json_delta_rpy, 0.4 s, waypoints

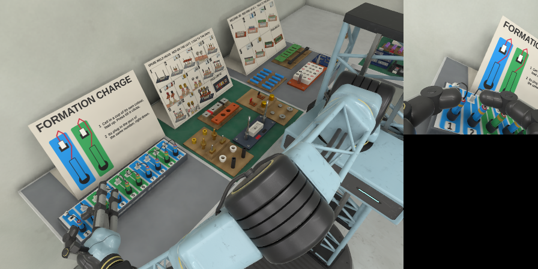R 735 -377 124, 1 -99 -13, -90 -7 44, 23, tips 0 -24 157, 30 125 157, 0 22 161, -30 121 160. Base. Camera 779 184 915, -48 -52 -70, -74 67 1

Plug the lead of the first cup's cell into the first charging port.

{"arm": {"position": {"x": -0.1, "y": 0.5, "z": 36.2}, "rotation": {"roll": 11.4, "pitch": 18.4, "yaw": 14.9}, "thumb": {"thumb_x": 0.0, "thumb_y": -0.2, "thumb_z": 0.1}, "index": {"index_x": 0.0, "index_y": 0.2, "index_z": -0.2}, "middle": {"middle_x": 0.0, "middle_y": 0.1, "middle_z": -0.1}, "ring": {"ring_x": 0.0, "ring_y": 3.9, "ring_z": -3.7}}, "base": {"forward": 0.2, "left": 0.0, "turn_left": 0.0}}
